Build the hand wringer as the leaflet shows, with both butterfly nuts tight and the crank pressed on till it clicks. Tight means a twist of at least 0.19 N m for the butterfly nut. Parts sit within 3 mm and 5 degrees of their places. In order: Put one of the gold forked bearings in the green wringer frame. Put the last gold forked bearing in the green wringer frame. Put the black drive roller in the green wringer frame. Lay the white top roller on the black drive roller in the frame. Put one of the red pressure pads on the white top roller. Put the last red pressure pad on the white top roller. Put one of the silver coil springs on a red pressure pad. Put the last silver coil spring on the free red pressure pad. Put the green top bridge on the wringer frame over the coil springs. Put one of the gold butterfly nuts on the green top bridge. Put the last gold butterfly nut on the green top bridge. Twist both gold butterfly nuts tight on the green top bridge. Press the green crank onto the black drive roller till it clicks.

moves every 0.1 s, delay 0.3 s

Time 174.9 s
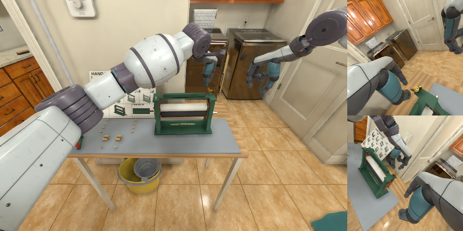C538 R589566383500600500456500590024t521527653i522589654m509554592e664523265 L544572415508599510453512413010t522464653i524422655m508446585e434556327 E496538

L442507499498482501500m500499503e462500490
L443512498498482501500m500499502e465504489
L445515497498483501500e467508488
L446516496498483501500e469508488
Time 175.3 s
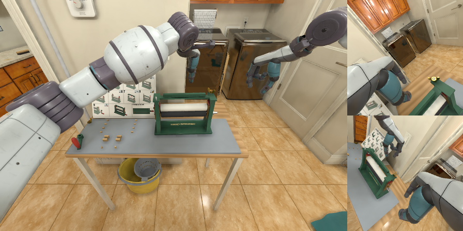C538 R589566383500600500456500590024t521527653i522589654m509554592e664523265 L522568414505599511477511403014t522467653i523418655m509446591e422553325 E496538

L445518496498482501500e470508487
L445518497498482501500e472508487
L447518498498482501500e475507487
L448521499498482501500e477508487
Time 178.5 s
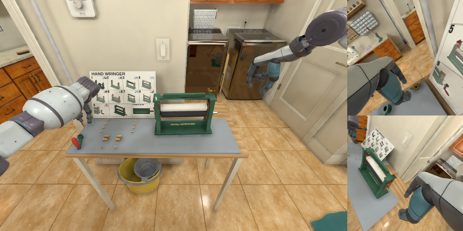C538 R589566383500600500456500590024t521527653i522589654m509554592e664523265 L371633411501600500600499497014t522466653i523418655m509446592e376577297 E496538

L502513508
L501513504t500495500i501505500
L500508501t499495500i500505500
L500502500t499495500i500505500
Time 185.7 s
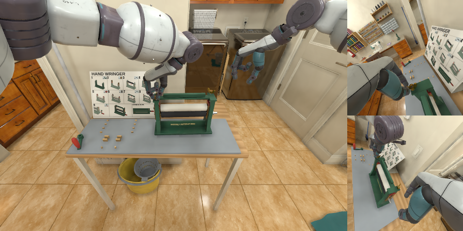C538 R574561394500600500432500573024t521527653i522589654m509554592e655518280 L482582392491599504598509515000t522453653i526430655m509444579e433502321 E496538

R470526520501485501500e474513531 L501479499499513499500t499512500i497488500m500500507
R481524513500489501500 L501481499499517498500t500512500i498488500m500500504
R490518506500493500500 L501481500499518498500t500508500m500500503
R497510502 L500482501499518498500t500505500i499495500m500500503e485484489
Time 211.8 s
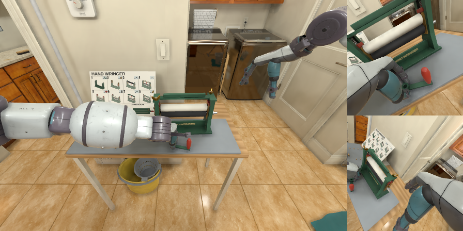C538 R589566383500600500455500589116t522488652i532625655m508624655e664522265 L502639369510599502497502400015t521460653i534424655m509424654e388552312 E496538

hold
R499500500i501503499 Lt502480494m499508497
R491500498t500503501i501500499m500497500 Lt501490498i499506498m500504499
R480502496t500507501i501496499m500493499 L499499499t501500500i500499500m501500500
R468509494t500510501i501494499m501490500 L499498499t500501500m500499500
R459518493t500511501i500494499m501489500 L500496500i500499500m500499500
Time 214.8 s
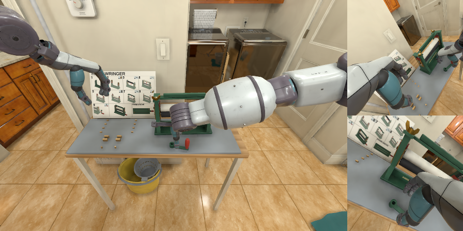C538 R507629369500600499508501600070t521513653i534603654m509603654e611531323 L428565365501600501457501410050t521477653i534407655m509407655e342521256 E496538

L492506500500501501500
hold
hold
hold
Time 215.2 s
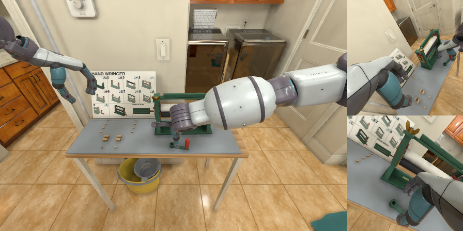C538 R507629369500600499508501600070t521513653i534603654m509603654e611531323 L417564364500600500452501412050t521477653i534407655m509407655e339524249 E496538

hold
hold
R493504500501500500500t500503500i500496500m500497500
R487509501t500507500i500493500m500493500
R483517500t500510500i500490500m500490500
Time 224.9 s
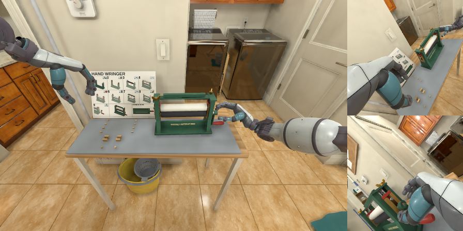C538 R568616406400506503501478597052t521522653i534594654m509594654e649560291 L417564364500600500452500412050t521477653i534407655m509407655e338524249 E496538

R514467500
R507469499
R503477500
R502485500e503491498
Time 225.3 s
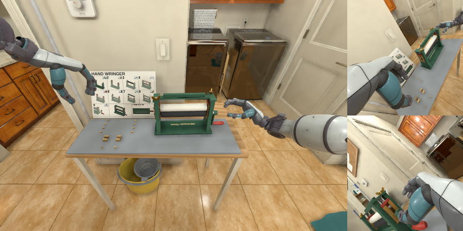C538 R580610406400506503501478598052t521522653i534594654m509594654e652556287 L417564364500600500452500412050t521477653i534407655m509407655e338524249 E496538

R501492500
R501497500
hold
hold
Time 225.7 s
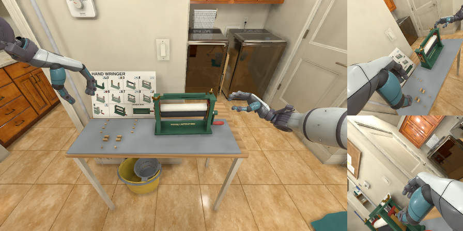C538 R582600406400506503501478598052t521522653i534594654m509594654e655551284 L417564364500600500452500412050t521477653i534407655m509407655e338524249 E496538

hold
hold
hold
hold
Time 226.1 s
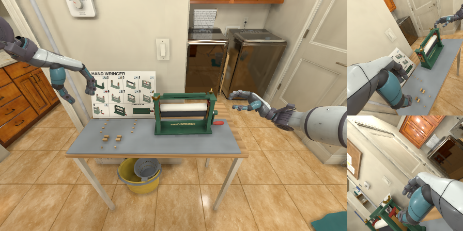C538 R582599406400506503501478598052t521522653i534594654m509594654e655550284 L417564364500600500452500412050t521477653i534407655m509407655e338524249 E496538

hold
hold
hold
hold
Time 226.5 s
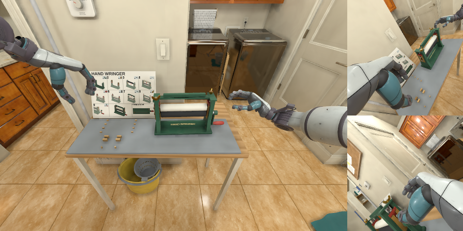C538 R582599406400506503501478598052t521522653i534594654m509594654e655550284 L417564364500600500452500412050t521477653i534407655m509407655e338524249 E496538

done
